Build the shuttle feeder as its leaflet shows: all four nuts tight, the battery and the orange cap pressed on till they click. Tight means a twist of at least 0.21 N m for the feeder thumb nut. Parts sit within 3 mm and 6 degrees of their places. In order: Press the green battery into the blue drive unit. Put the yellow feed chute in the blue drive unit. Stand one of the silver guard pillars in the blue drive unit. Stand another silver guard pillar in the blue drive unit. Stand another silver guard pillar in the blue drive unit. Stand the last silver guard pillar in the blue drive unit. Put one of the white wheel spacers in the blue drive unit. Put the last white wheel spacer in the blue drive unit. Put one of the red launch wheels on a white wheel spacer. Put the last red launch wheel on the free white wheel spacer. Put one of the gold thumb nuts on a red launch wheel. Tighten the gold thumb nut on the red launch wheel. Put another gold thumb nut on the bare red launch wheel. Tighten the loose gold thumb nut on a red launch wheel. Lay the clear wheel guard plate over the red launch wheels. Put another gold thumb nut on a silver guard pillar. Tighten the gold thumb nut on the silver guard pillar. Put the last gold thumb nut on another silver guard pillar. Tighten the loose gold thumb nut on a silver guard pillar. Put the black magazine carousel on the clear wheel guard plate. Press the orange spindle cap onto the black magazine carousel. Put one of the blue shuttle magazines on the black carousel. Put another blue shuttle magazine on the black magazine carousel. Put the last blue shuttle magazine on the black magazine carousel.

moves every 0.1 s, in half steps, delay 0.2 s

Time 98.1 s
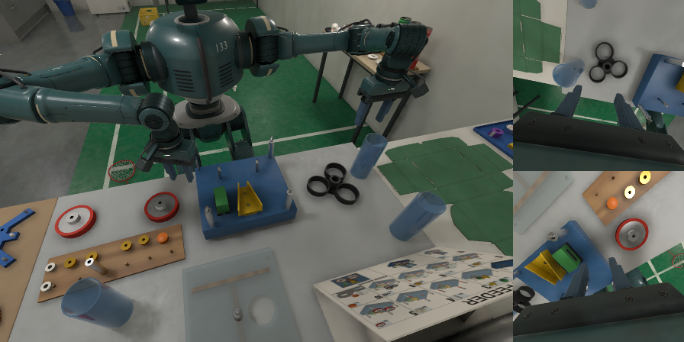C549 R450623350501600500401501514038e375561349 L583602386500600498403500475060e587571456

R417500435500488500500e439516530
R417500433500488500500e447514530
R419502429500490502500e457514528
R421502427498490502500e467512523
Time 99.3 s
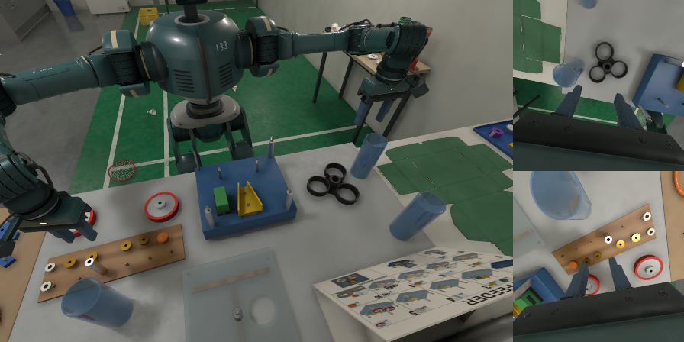C549 R401624305501600500401501490038e351569362 L583602386500600498403500475060e587571456

R479566487498500500500
R488570494e500516498
R496574500e502514498
R500568502
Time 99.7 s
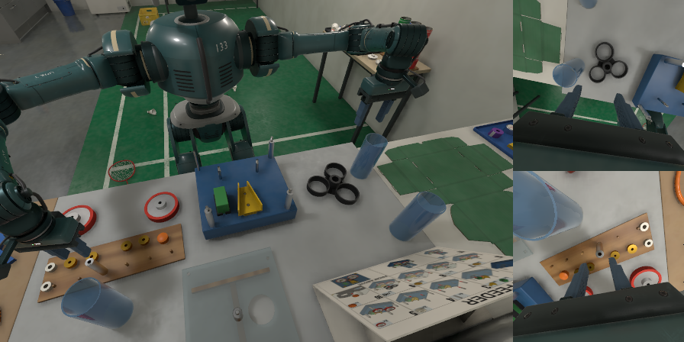C549 R395636301501600500401501488038e351573362 L583602386500600498403500475060e587571456

R498558502
R498546502
R500542502
R502534502
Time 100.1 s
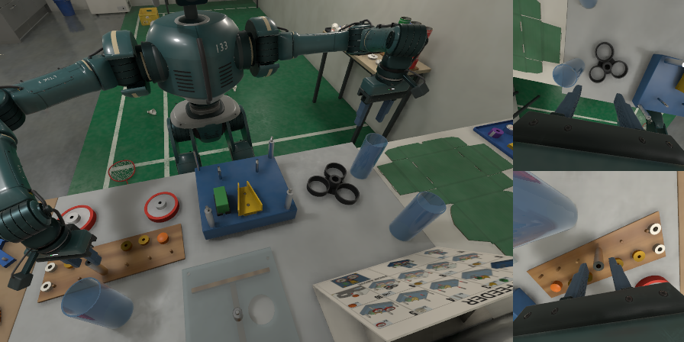C549 R395650301501600500401501488038e352576361 L583602386500600498403500475060e587571456

R500524502
R500512502
hold
hold
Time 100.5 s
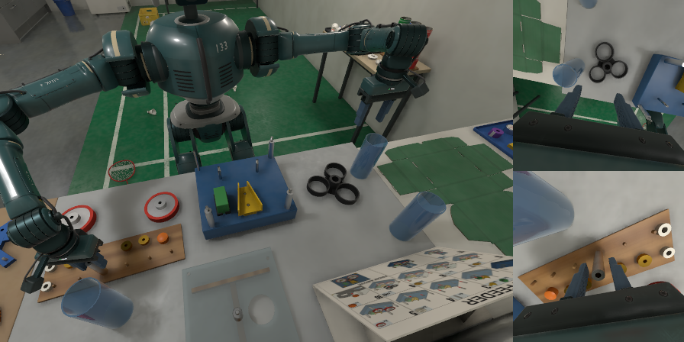C549 R395656302501600500401501488038e353578360 L583602386500600498403500475060e587571456

hold
R500500500500500500462
hold
hold
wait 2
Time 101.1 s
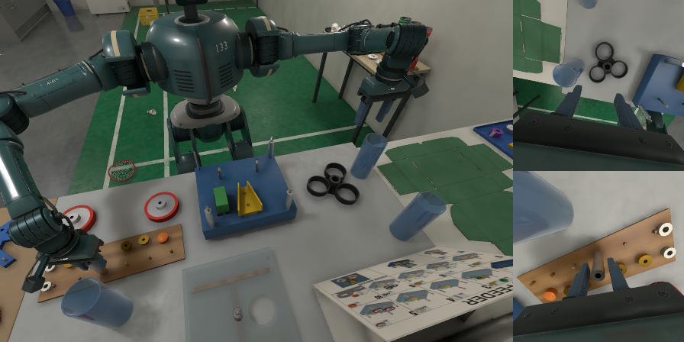C549 R395656302501600500401501488028e353579360 L583602386500600498403500475060e587571456

hold
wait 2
R500492500
R500480500
R502466498
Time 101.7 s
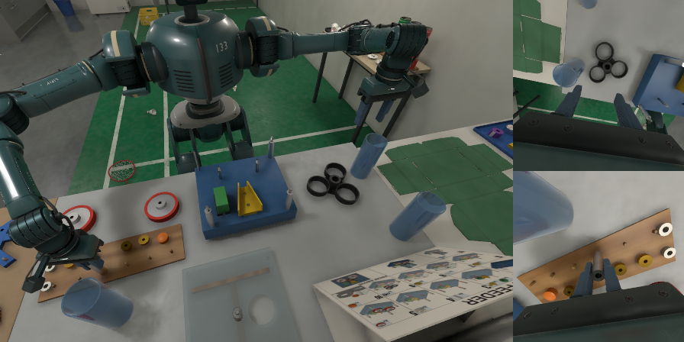C549 R395656302501600500401500488019e353579360 L583602386500600498403500475060e587571456

R502454498
R502436498
R498420500
R498406502
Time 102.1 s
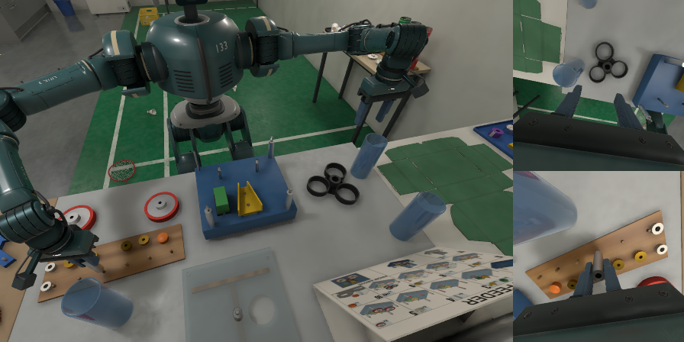C549 R395649301501600500401501488019e352577361 L583602386500600498403500475060e587571456

R498398504e494466508
R500396500e500462504
R502402498
R506416504500502500500
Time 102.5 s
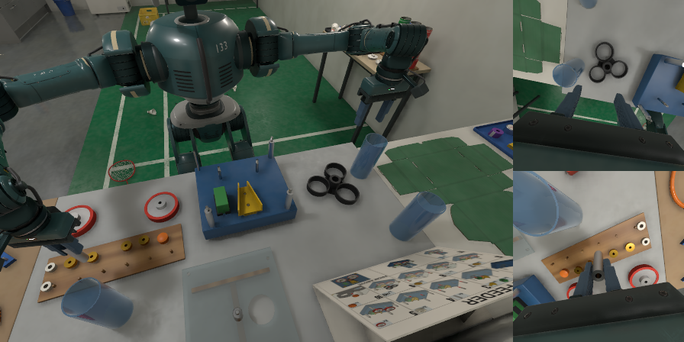C549 R395628302501600499401501488019e350571363 L583602386500600498403500475060e587571456

R513434518500508500500
R521450531500518502500
R530464543502528500500
R536480555502534500500
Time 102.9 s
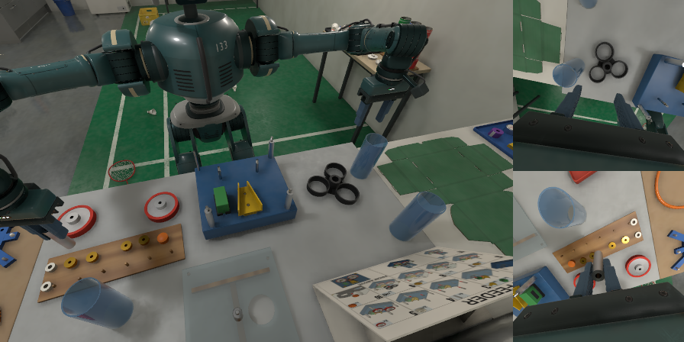C549 R396612304501600499400501493019e350566363 L583602386500600498403500475060e587570456

R538490559500536500500
R536494561500536500500
R536494559500534500500
R536496557502534500500
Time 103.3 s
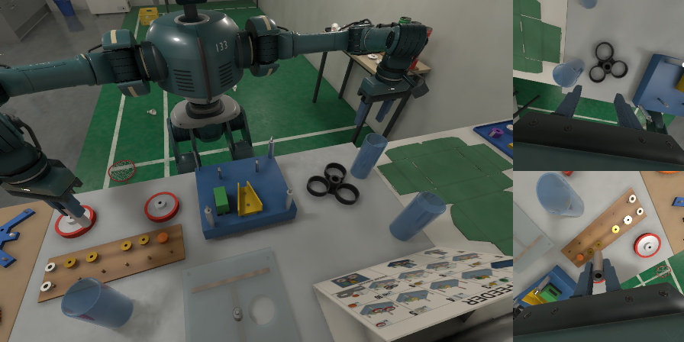C549 R404608315500600499401500517019e349564365 L583602386500600498403500475060e587570456

R538496555502536498500e500488504
R538496557500536498500
R540496558500534500500
R542496560500534500500
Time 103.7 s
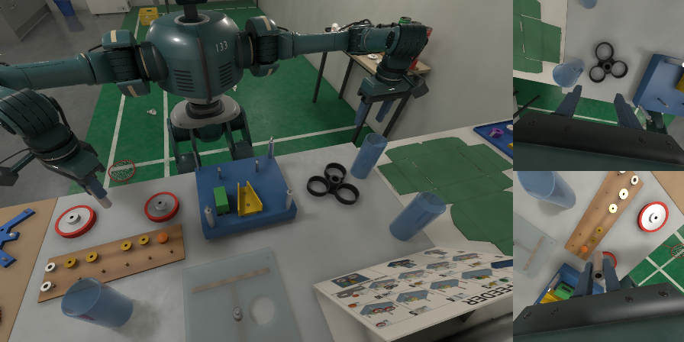C549 R411607327500600499409500541019e348563366 L583602386500600498403500475060e587571456

R542496558502536500500
R542492556502536500500
R542490556500536498500
R540492556500534498500
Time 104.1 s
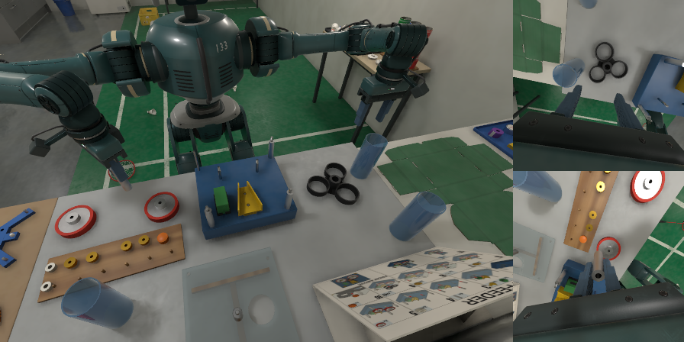C549 R420606340499600499422500563019e349561366 L583602386500600498403500475060e587571456

R538494557500534500500e522474491
R540496556502536500500e528470489
R540498556502536500500
R538496557500534500500
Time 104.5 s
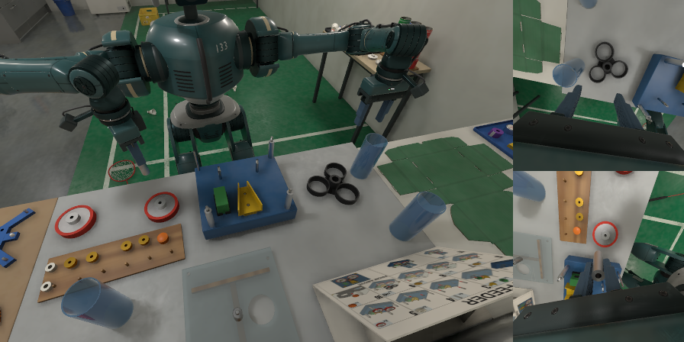C549 R428605352500600499440501580019e353557363 L583602386501600498403500475060e587571456

R538494557500534500500
R540492558500536498500
R542492556500536500500
R542494556500536500500
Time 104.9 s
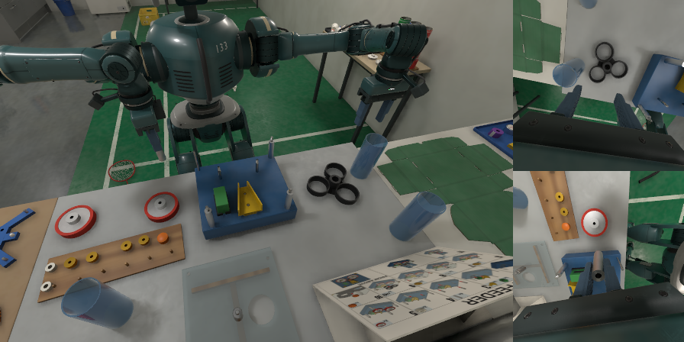C549 R436604364499600499462500593019e361551360 L583602386501600498403500475060e587571456

R542496556502534500500e552458494
R540498556502534498500e554456500
R538500555500534500500
R530504545500528500500
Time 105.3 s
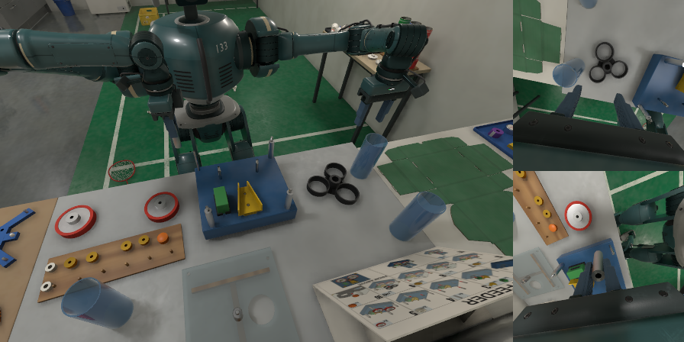C549 R445603376499600500487500599019e371543358 L583602386501600498403500475060e587571456

R519510533500520500500
R511518518502512498500
R504524506
R500526500
